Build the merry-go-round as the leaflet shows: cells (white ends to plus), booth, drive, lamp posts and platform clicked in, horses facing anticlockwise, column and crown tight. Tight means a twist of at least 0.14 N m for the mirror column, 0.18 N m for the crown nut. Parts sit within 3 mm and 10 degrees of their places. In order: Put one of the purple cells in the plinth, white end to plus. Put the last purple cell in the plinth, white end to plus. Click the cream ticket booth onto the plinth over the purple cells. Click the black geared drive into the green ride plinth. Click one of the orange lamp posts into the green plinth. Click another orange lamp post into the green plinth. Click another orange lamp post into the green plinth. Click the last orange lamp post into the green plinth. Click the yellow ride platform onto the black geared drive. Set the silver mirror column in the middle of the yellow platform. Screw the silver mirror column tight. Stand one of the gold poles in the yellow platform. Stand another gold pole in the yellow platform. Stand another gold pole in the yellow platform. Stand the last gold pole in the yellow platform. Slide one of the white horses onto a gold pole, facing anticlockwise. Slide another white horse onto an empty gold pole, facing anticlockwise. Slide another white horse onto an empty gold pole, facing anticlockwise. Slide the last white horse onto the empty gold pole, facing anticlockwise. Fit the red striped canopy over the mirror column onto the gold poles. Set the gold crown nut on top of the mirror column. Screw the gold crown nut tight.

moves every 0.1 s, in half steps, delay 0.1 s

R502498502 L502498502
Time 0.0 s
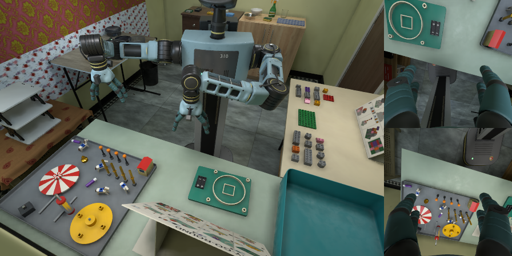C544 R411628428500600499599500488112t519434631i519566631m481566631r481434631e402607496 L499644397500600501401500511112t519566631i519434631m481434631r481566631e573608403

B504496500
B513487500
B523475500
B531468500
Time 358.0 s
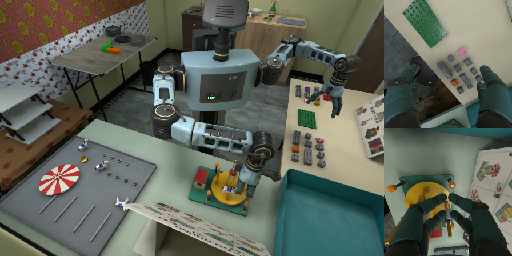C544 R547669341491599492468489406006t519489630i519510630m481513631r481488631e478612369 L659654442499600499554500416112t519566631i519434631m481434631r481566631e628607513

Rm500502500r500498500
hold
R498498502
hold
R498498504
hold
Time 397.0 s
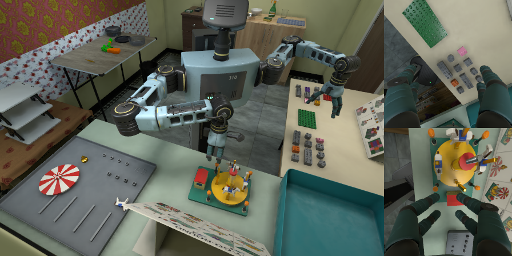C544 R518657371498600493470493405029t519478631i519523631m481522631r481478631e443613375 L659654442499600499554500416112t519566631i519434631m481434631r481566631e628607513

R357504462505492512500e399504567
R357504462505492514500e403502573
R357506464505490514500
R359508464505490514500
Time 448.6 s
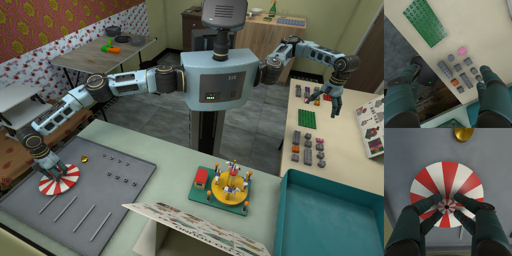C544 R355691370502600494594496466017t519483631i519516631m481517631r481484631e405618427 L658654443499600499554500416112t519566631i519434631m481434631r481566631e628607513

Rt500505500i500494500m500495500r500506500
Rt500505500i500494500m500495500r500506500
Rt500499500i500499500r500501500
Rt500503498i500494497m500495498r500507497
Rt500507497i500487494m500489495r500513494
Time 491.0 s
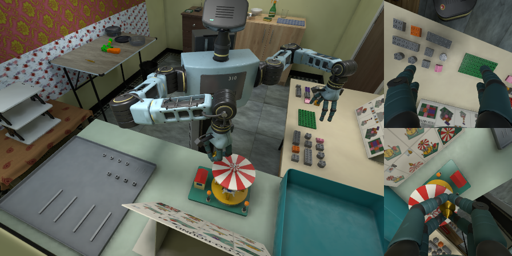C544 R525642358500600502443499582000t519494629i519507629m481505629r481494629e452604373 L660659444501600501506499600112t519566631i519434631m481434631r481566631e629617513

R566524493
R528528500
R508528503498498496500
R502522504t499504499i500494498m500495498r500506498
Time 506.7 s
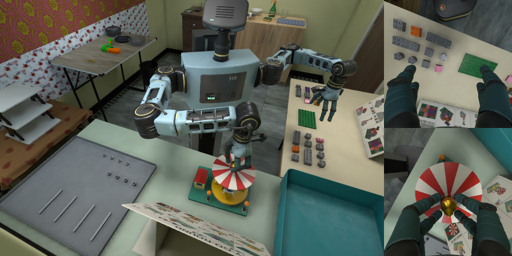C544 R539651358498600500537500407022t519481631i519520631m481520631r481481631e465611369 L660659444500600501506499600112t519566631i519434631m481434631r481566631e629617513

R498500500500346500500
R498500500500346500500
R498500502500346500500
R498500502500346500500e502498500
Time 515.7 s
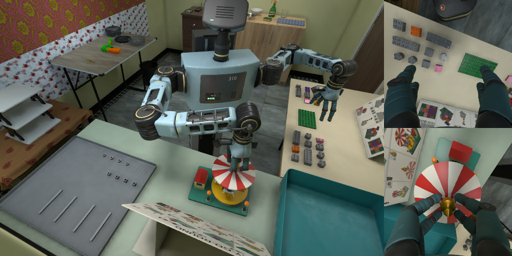C544 R540651357501600500486500599023t518480631i519519631m481519631r481481631e466613369 L660659444500600501506499600112t519566631i519434631m481434631r481566631e629618513

R498498500500346500500e502498500
R498498500500354498500
R498498502500394498500
R496500502500440500500
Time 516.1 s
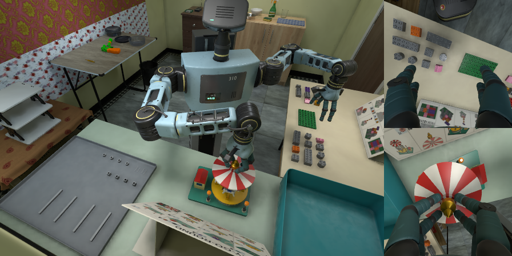C544 R540651357501600501416500555023t518480631i519519631m481519631r481481631e466613369 L660659444500600501506499600112t519566631i519434631m481434631r481566631e629617513

hold
hold
hold
hold
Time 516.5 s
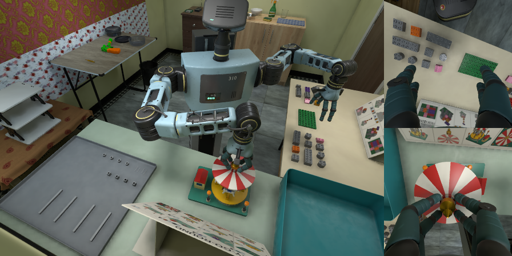C544 R540652357500600501405500531023t518480631i519519631m481519631r481481631e466613369 L660659444500600501506499600112t519566631i519434631m481434631r481566631e629617513

R498498502500504498500t500504500i500496500m500495500r500504500
R498498502500508498500
R498498502500514500500t500504500i500496500m500495500r500504500
R498498502500524500500t500504500i500496500m500495500r500504500
R498498502500544500500t500504500i500496500m500495500r500504500
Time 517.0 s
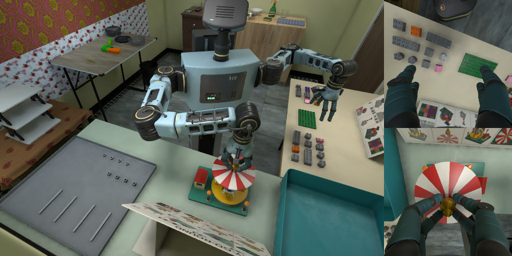C544 R540651357501600501406500534016t518484631i519516631m481515631r481484631e466614369 L660659444500600501506499600112t519566631i519434631m481434631r481566631e629617513

R498500502500570500500t500504500i500496500m500495500r500504500
R498500502500600500500t500504500i500496500m500495500r500504500e502498500
R498500502500626500500t500499500i500496500m500501500r500504500
R498498500500640500500i500496500m500501500r500504500
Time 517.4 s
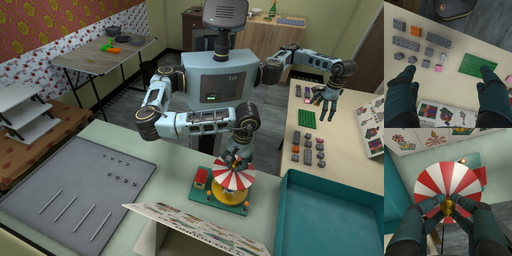C544 R540652357501600501422500563007t518488631i519512631m481511631r481488631e466614369 L660659444500600501506499600112t519566631i519434631m481434631r481566631e629617513

R498498502500648500500t500498500i500496500r500504500e500494500
R498498502500650500500i500496500r500505500
R498498502500650500500i500495500r500505500
R496500502500650500500t500503499i500496498m500495498r500504498
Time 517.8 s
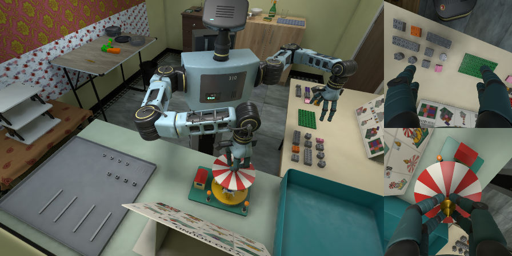C544 R540651357501600500491500600006t518487631i519509631m481512631r481491631e466613369 L660659444500600501506499600112t519566631i519434631m481434631r481566631e629617513

R496500502500650500500t500507498i500489495m500488496r500510495e502496500
R498500502500650500500t500511495i500484491m500483492r500516491
R498498500500650500500i500484492m500484493r500516492
R496498500500650500500t500508497r500516492e502494500
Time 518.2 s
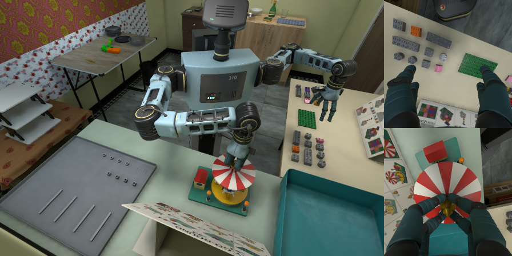C544 R540652357501600499568500574000t518491630i519506631m481508630r481493631e465613369 L660659444500600501506499600112t519566631i519434631m481434631r481566631e629617513

R496498500500650500500
R496498500500650500500
R496498500500650500500m500486493e500494500
R498498502500650498500
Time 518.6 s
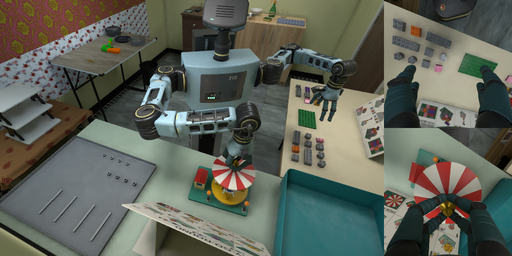C544 R539652357499600499600501499000t519492630i519506630m481507630r481494630e465612369 L660659444500600501506499600112t519566631i519434631m481434631r481566631e629617513

R498498502500650498500
R498498502500650498500e500494500
R496498502500650500500
R498496502500650500500
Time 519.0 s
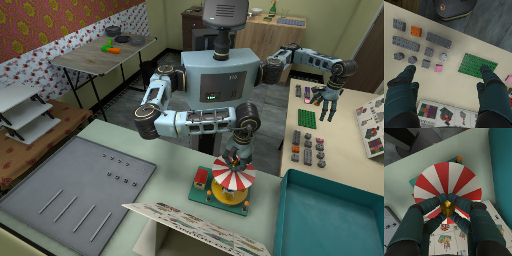C544 R539652357499600500559500419000t519492630i519506630m481507630r481494630e465611369 L660659444500600501506499600112t519566631i519434631m481434631r481566631e629616513

R498496502500650500500e500492502
R498498502500650500500 Le504506496
R498498502500650500500
R498498502500650500500
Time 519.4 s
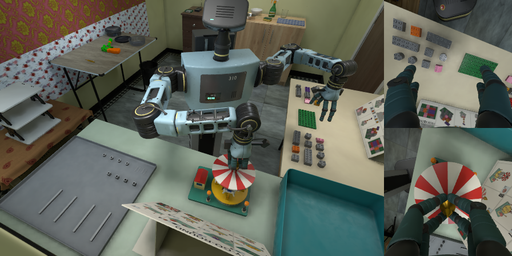C544 R539652357499600501489500401000t519492630i519506630m481507630r481494630e465611369 L660659444500600501506499600112t519566631i519434631m481434631r481566631e629618513

R498498502498650500500
R498498502498650500500
R498498502498642500500
R498498500500604500500
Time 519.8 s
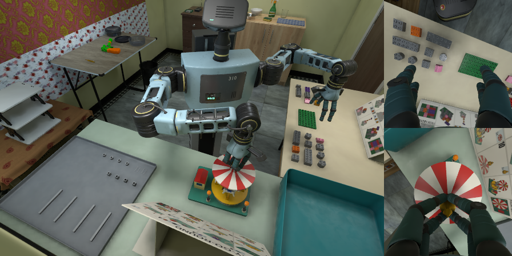C544 R540652357499600501414500450000t519492630i519506630m481507630r481494630e465610369 L660659444500600501506499600112t519566631i519434631m481434631r481566631e629617513

hold
R498498500500524500500
hold
hold
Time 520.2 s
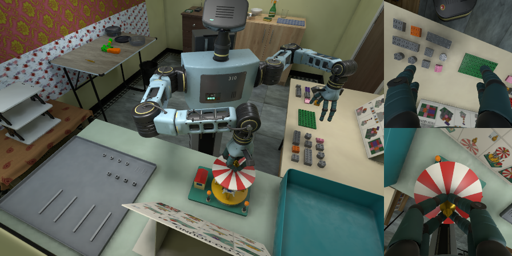C544 R540652357500600501402500482000t519492630i519506630m481507630r481494630e465610369 L660659444500600501506499600112t519566631i519434631m481434631r481566631e629617513

hold
hold
R498498502500496498500t500503499i500493497m500493497r500508497
R498498502500490498500t500499500i500499500m500501500r500501500
R498498502500474500500t500498500i500502500m500502500r500498500
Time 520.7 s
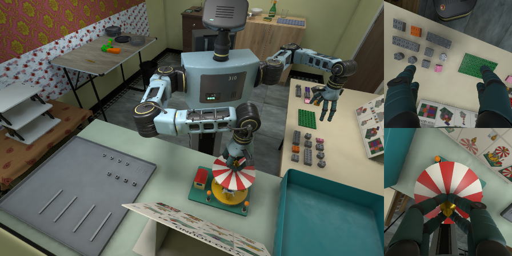C544 R540652357500600501402500483000t519492630i519506630m481507630r481493631e465610369 L660659444500600501506499600112t519566631i519434631m481434631r481566631e629617513

R498498502500452500500t500496500i500504500m500504500r500496500
R498500502500416500500t500490500i500511499m500510500r500489499e502498500
R498500502500384500500t500488501i500512500m500512501r500488500
R496500502500360500500t500492501i500512499m500511500r500489499
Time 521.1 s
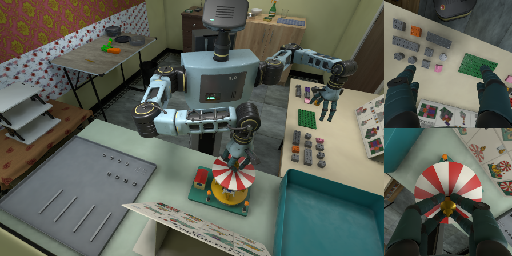C544 R540652357500600501411500454012t519485630i519513631m481513630r481487631e465610369 L660659444500600501506499600112t519566631i519434631m481434631r481566631e629617513

R496500502500350500500t500498501i500505500m500505500r500495500
R496500502500346500500i500501500m500501500r500499500e500504500
R498500502500346500500m500499500
R498498502500346500500i500498501r500501501
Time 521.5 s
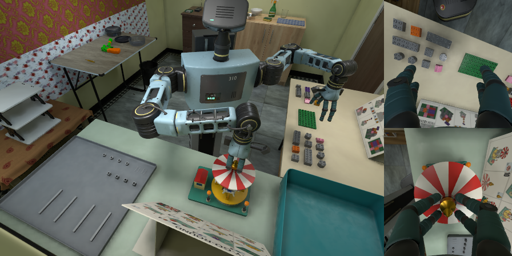C544 R539652357499600501474500404024t519480631i519520630m481520631r481480631e465611369 L660659444500600501506499600112t519566631i519434631m481434631r481566631e629617513

R498498502500346500500
R498498502500346500500r500501500e498504500
R498498502500346500500
R498498500500346500500
